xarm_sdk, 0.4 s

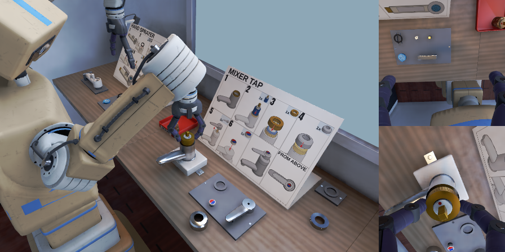R 398 -213 117, 0 0 -100, 89 -46 0, 39, tips 0 -27 145, 0 29 146. L 382 148 271, 0 0 -100, 0 -100 0, 126, tips 0 75 146, 0 -74 147. Base. Camera -17 -727 677, 50 61 -62, 77 -64 0
right.set_servo_cartesian([397.7, -213.3, 117.0, 179.9, 0.0, 62.7])
right.set_gripper_position(264)
right.move_thumb(0.0, -26.9, 145.4)
right.move_index(0.0, 28.8, 146.3)
left.set_servo_cartesian([382.2, 148.0, 270.5, -180.0, 0.1, 0.0])
left.set_gripper_position(850)
left.move_thumb(0.0, 74.6, 146.0)
left.move_index(0.0, -74.1, 146.5)
base.move(0.0, 0.0, 0.0)

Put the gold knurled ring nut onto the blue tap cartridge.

right.set_servo_cartesian([397.4, -213.6, 115.5, 179.9, -0.1, 60.2])
right.set_gripper_position(165)
right.move_thumb(0.0, 5.2, 131.3)
right.move_index(0.0, -19.1, 121.3)
left.set_servo_cartesian([382.1, 147.9, 270.6, -180.0, 0.1, 0.0])
base.move(0.2, 0.2, 0.0)
